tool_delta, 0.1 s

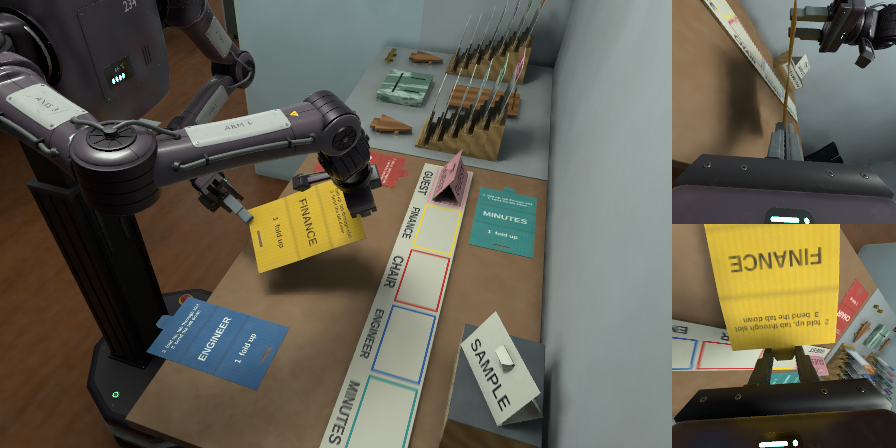R 53 611 755, 19 86 48, -25 -43 87, 31. L -180 673 781, 69 20 -70, -25 -84 -48, 1. Base. Camera 783, 0 66 75, 100 0 0

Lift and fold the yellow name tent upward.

R500500500500500500511 L500500500500500500499 B500500500
